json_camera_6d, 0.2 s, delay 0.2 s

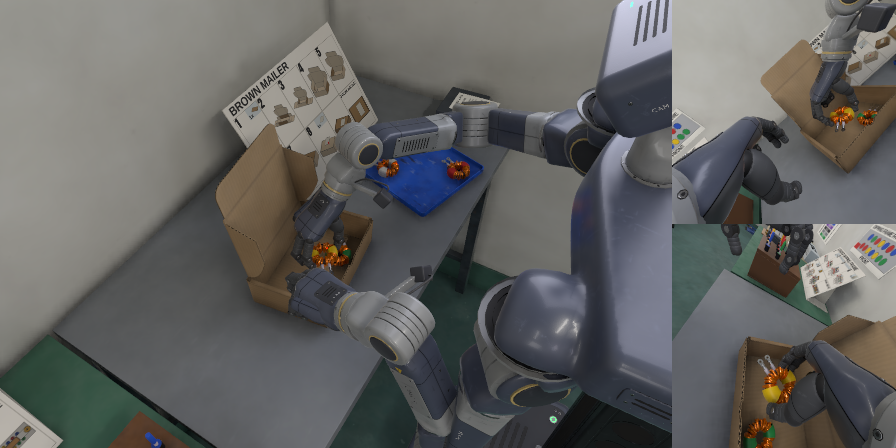R -27 59 1031, 6 65 75, -79 49 -36, 51, tips 16 13 125, 24 78 125, 6 78 125, -11 43 56, -22 42 51. L -31 136 846, -20 45 87, 70 68 -20, 60, tips 15 -9 124, 24 -84 125, 6 -85 125, -10 -41 66, -21 -39 60. Base. Camera 922, -6 -66 -75
{"right": {"position": [-0.027, 0.059, 1.031], "rotation": [0.604, 0.576, -0.552, -0.795, 0.490, -0.358], "gripper": 0.051, "thumb": [0.016, 0.013, 0.125], "index": [0.024, 0.078, 0.125], "middle": [0.006, 0.078, 0.125], "ring": [-0.011, 0.043, 0.056], "little": [-0.022, 0.042, 0.051]}, "left": {"position": [-0.031, 0.136, 0.846], "rotation": [0.684, -0.574, 0.450, 0.703, 0.684, -0.196], "gripper": 0.060, "thumb": [0.015, -0.009, 0.124], "index": [0.024, -0.084, 0.125], "middle": [0.006, -0.085, 0.125], "ring": [-0.010, -0.041, 0.066], "little": [-0.021, -0.039, 0.060]}, "base": [0.000, 0.000, 0.000]}

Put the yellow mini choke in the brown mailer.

{"right": {"position": [-0.031, 0.065, 1.026], "rotation": [0.585, 0.590, -0.557, -0.809, 0.472, -0.350], "gripper": 0.036, "thumb": [0.018, 0.036, 0.121], "index": [0.023, 0.066, 0.123], "middle": [0.006, 0.067, 0.122], "ring": [-0.010, 0.042, 0.056], "little": [-0.021, 0.041, 0.051]}, "left": {"position": [-0.031, 0.136, 0.846], "rotation": [0.684, -0.573, 0.450, 0.702, 0.685, -0.196], "gripper": 0.060, "thumb": [0.015, -0.009, 0.124], "index": [0.024, -0.084, 0.125], "middle": [0.006, -0.085, 0.125], "ring": [-0.010, -0.041, 0.066], "little": [-0.021, -0.039, 0.060]}, "base": [0.000, 0.000, 0.000]}
